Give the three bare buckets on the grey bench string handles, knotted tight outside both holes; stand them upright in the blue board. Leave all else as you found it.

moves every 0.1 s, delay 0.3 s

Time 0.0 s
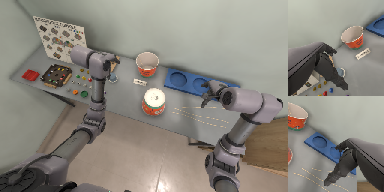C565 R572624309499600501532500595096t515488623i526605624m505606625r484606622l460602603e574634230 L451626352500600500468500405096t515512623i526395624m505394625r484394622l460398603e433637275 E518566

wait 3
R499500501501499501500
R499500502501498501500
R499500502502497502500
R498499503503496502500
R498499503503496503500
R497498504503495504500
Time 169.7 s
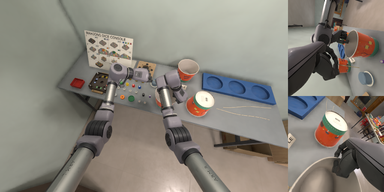C563 R562674336489599507584513448000t515537608i521548609m505544566r488541560l473539554e539628266 L511646360547571552414525544000t515459609i521451609m505455563r488457556l472460551e454624273 E500562

Rt501501499i500499499
Rt501500500i500499500m500500499
Rt500499500i500501500m500500499
Rm500500499
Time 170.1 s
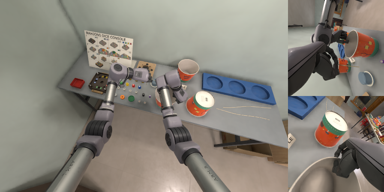C563 R562674336489599507584513448000t515537608i521548609m505544567r488541560l473539554e539628266 L511646360547571552414525544000t515459609i521451609m505455563r488457556l472460551e454624273 E500562

Rt500499500i500502501m500500501
Rt500498500m500500501
Rt500494500i500505501
Rt500492501i501512500m500500503r500499503l500499503
Rt500490501i501514500m500501505r500499504l500499504
Ri501511500m500501506r500499505l500499504
Rt500497499m500500505
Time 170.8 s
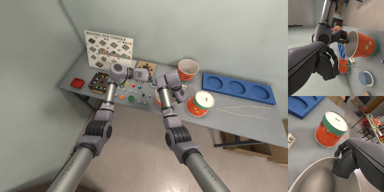C563 R562674336489599507584513448000t515533609i521551610m505544566r488541560l473539554e539628265 L511646360547571552414525544000t515459609i521451609m505455563r488457556l472460551e454624273 E500562

Rt500501499m500500506l500500502
Rt500502499m500500506
Rt500503500m500500507
Rm500499506
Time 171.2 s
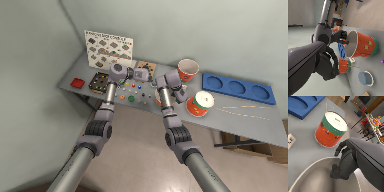C563 R562674336489599507584513448015t515524609i522565610m505545571r489540565l473537558e539628266 L511646360547571552414525544000t515459609i521451609m505455563r488457556l472460551e454624273 E500562

hold
R499500499500498500500
R499496499500495500500m500499502
R500487500500489500500
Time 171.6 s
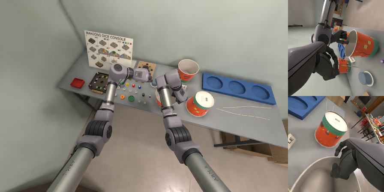C563 R562673336489599507584513448012t515527609i523565610m505544577r489540565l473538560e539628266 L511646360547571552414525544000t515459609i521451609m505455563r488457556l472460551e453624273 E500562

R500477501500481500500m500500497
R500470501500475500500m500500496
R500468500500474500500m500501496
R501471500500478500500
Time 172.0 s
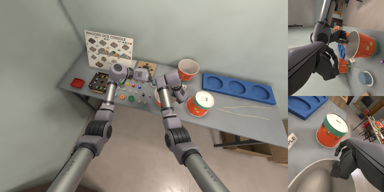C563 R562671336489599506588513455011t515528609i523565610m505543580r489540565l473538560e538629264 L511646360547571552414525544000t515459609i521451609m505455563r488457556l472460551e454624273 E500562

R501480500500484500500
R500489500500490500500m500500499
hold
hold
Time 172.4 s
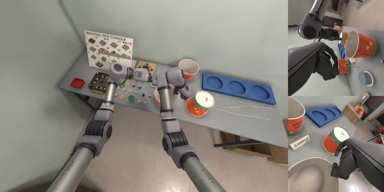C563 R562657336487599501599513491011t515528609i523565610m505543575r489540565l473538560e536632261 L511646360547571552414525544000t515459609i521451609m505455563r488457556l472460551e454624273 E500562

hold
hold
hold
B500499494
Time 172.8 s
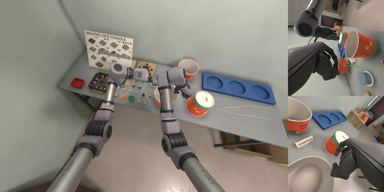C563 R562655336487599500599513497011t515528609i523565610m505543574r489540565l473538560e535632260 L511646360547571552414525544000t515459609i521451609m505455563r488457556l472460551e454624273 E500562

B501496479
B501493461
R503499501 B501491447
L502500500 B502490441
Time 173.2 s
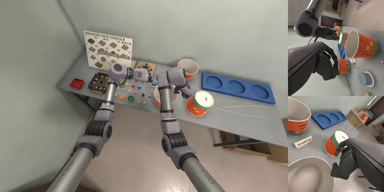C563 R564656335487599501599513495011t515528609i523565610m505543574r489540565l473538560e537632260 L514646360548571551415525546000t515459609i521451609m505455563r488457556l472460551e456624274 E500562

B502491446
B501493457
B500497477
hold
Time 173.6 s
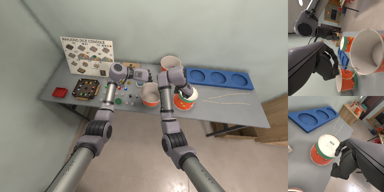C562 R566654333487599501599513494011t515528609i523565610m505543574r489540565l473538560e536631258 L516645359549571550415525547000t515459609i521451609m505455563r488457556l472460551e455622273 E500562

hold
hold
R501500500500500499500
hold
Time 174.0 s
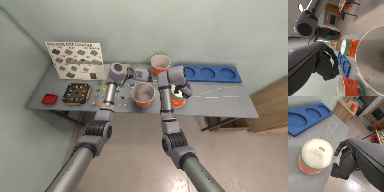C562 R553653338487599500599513498011t515528609i523565610m505543574r489540565l473538560e527629263 L502643362547572552413525543000t515459609i521451609m505455563r488457556l472460551e446621275 E500562

hold
R500500500
hold
hold
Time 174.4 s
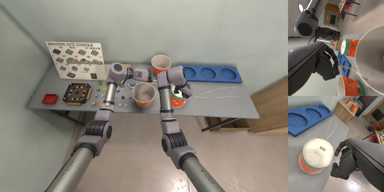C562 R553653338487599500599513498011t515528609i523565610m505543574r489540565l473538560e527629262 L503643362547571552414525543000t515459609i521451609m505455563r488457556l472460551e446621275 E500562

hold
hold
hold
hold
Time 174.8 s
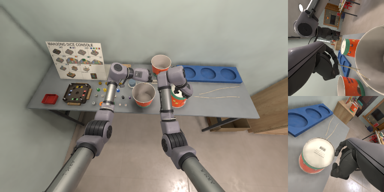C562 R553653338487599500599513498011t515528609i523565610m505543574r489540565l473538560e527629262 L503643362547571552414525543000t515459609i521451609m505455563r488457556l472460551e446621275 E500562

hold
hold
hold
hold
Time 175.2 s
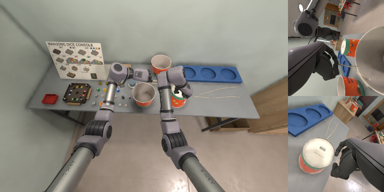C562 R554653338487599500599513498011t515528609i523565610m505543574r489540565l473538560e527629262 L503643362547571552414525543000t515459609i521451609m505455563r488457556l472460551e446621275 E500562

hold
hold
hold
hold
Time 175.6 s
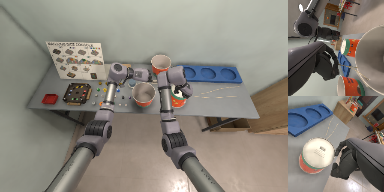C562 R554653338487599500599513498011t515528609i523565610m505543574r489540565l473538560e527629262 L503643362547571552414525543000t515459609i521451609m505455563r488457556l472460551e446621275 E500562

hold
hold
hold
hold
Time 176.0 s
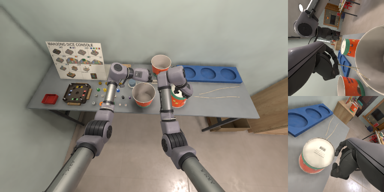C562 R554653338487599500599513498011t515528609i523565610m505543574r489540566l473538560e527629262 L503643362547571552414525543000t515459609i521451609m505455563r488457556l472460551e446621275 E500562

R497500500499494502500t500501500i500498500 L500499499498499499500
R494501500497487506500t500504500i499495500 L499499498495498499500
R489502500494476511500t501502499i500497499l500500499 L497498495490496498500
R484503500491466515500t500501500l500499500 L497496494486494497500
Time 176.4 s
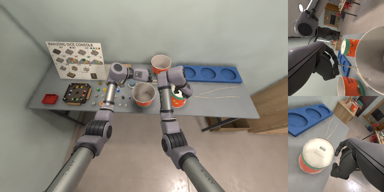C562 R553653338487599500599513498011t515528609i523565610m505543574r489540565l473538560e527629262 L503643362547571552413525543000t515459609i521451609m505455563r488457556l472460551e446621275 E500562

R480503500491459517500t500502500i500499500l500499500 L496496493484493496500
R479504500493456517500t500501499i500497499m500500499l500500499 L496496492483492495500
R479505499496455517500t500500499i500499500m500501500l500501500 L496496492483492495500
R479506499499453517500t500500499m500500501 L496496492482492495500
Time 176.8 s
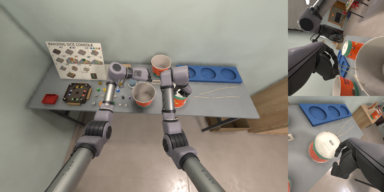C562 R546654338472594478584535541007t516530609i522562609m505543574r489540565l473537559e529630263 L501642359546578541412536530000t515459609i521451609m505455563r488457556l472460551e445622274 E500562

R480506499503454516500t500501501m500500501l500500501 L496495492482493496500
R480505499506454516500 L496496492482493496500
R480503499509454516500 L496496492482493495500
R480501499513454516500 L496496492482493495500
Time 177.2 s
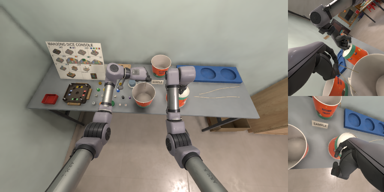C562 R537656336473586457531550581006t516531608i522560609m505544575r489540565l473538559e533631263 L500640355548584525412547508000t515459609i521451609m505455563r488457556l472460551e443624273 E500562

R481499499516456515500 L496496492482493496500
R481497499518456515500 L496497492482493496500
R481494500521458515500 L495497492482493495500
R481492501525460515500 L495496492482493495500
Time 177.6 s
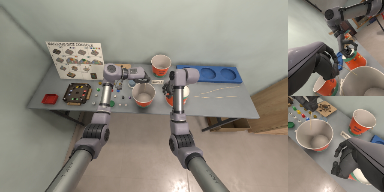C562 R530656336483588456470538588005t516532609i522560609m505544575r489540565l473537560e536632262 L498639352551585510415552489000t515459609i521451609m505455563r488457556l472460551e442625272 E500562

R480491501527462515500 L496496492483494496500
R480490500529463516500 L497497493485495497500
R481491500531466516500 L498498495489496497500
R481492500533469516500 L499499497494497498500
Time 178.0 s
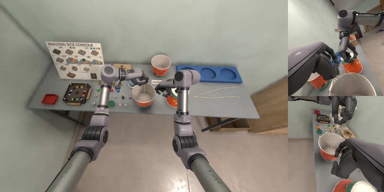C562 R521653337484597482415496552005t516532609i522560609m505544575r489540566l473537560e541634261 L496637347557582491422551464000t515459609i521451609m505455563r488457556l472460551e440627269 E500562

R482493500534472517500 L499500498497499499500
R483495500531475516500 L499500500499500500500
R488497501524482512500
R492497501516488508500 L500500500
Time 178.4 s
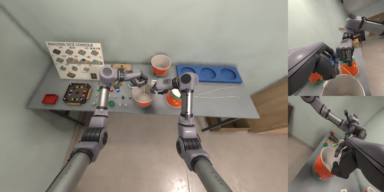C562 R512649339463591516407462498005t516532609i522560609m505544575r489540566l473537560e546636258 L496636345560579485425548455000t515459609i521451609m505455563r488457556l472460551e439628268 E500562

R496499500507494503500
R499500500502498501500
hold
hold
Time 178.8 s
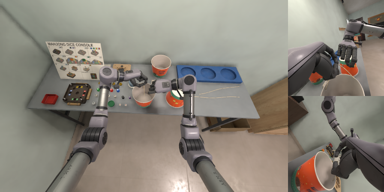C562 R507648339448580529415456470005t516532609i522560609m505544575r489540566l473537560e548636258 L496636345560579484425548455000t515459609i521451609m505455563r488457556l472460551e439628268 E500562

hold
hold
R497498500502501503500
R493494499505503506500
R486489497508506511500 L500500500
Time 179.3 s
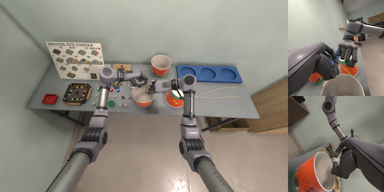C562 R507648339447580529416456469005t516532609i522560609m505544575r489540566l473537560e548636258 L496636345560579484425548455000t515459609i521451609m505455563r488457556l472460551e439628268 E500562

R480486495511507516500
R478487496512507517500
R480490499510506514500
R484496503507504509500
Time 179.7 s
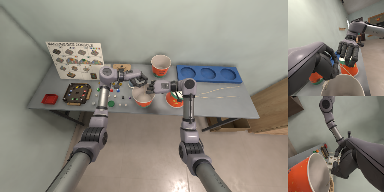C562 R501643339439567542421447470005t516532609i522560609m505544575r489540566l473537560e547641252 L496636345560579484425548455000t515459609i521451609m505455563r488457556l472460551e439628269 E500562

R488502505503502505500
R492504504501501502500
R496503503
hold
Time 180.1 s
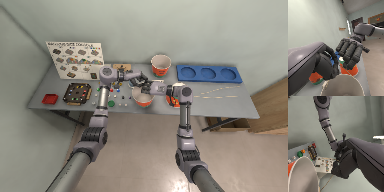C562 R494641340433553552427439469005t516532609i522560609m505544575r489540566l473537560e543643247 L496636345560579484425548455000t515459609i521451609m505455563r488457556l472460551e439628269 E500562

hold
R500500500
hold
Rt500502500i500499501
Rt500505500i500496501
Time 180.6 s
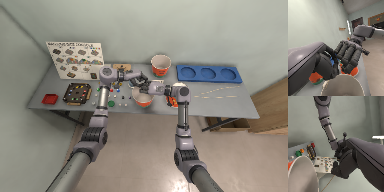C562 R493641341433553552427439469005t516532609i522560609m505544575r489540566l473537560e542643247 L496636345560579484425548455000t515459609i521451609m505455563r488457556l472460551e439628269 E500562

Ri500495500
Rt500504500i500494500
Rt500503500i500494500
Rt500503500i500495500
Rt500503500i500496500
Rt500504500i500495499
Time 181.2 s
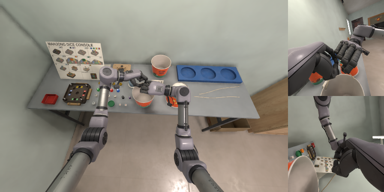C562 R493641341433553552427439469000t516537609i522555610m505544575r489540566l473537560e542643247 L496636345560579484425548455000t515459609i521451609m505455563r488457556l472460551e439628269 E500562

Rt500505499i500495498
Rt500505499
Rt500506499
hold
Rt501506499
Rt501504497i500496497m500500499l500500499
Rt501506496i499493496m500500497r500501498l500500498
Rt501507495i499492495r500500497l500500497
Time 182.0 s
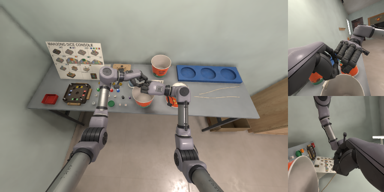C562 R493641341433553552427439469000t515543610i521550610m505544575r489540566l473537560e542643247 L496636345560579484425548455000t515459609i521451609m505455563r488457556l472460551e439628269 E500562

Rm500500497
Rm500500497r500500497l500500498
Rm500500497r500500497l500500498
Rm500500497l500500498
Rm500500497r500501497l500500498
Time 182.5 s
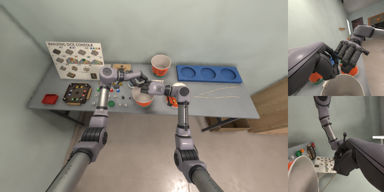C562 R493641341433553552427439469000t514543608i521549610m505544571r489540563l473537557e542643247 L496636345560579484425548455000t515459609i521451609m505455563r488457556l472460551e439628269 E500562

Rm500500497l500501498
Rm500500497r500501497l500501498
Rm500500497l500501498 Lt501493496
Rm500500497r500501498l500501498 Lt501497497i500502497m500500503r500501502l500501501
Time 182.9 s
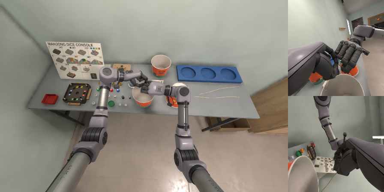C562 R493641341433553552427439469000t514543608i521549610m505544567r488541559l473538554e542643247 L496636345560579484425548455000t515459609i521451609m505455563r488457556l472460551e439628269 E500562

Rm500501498 Lt501503499i501495499m500501506r500501505l501502505
Rr500501499l500501499 Lt501507499i501490500m500501510r500503508
Rm500501499r500501499l500501499 Lt501508500i501490501m500501508r500501507l500501505
Lm500500506r500501505l500500505
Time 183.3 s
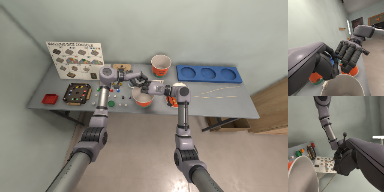C562 R493641341433553552427439469000t514543608i521549610m505544564r488542557l473539552e542643247 L496636345560579484425548455000t515459608i521450609m505455564r488457557l472461552e439628269 E500562

Lr500501503
Ll500500502
hold
hold
